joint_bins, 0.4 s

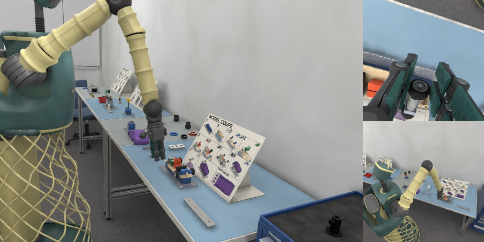R joints 132 -7 -4 115 -126 14 -78, 683 -191 943, 13 8 -99, -48 88 0, 29. Torso joints 755. Base. Camera 832 -1500 1472, -4 96 -26, 100 5 6

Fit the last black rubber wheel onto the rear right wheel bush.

125 129 129 127 128 126 126 45 128 128 128 128
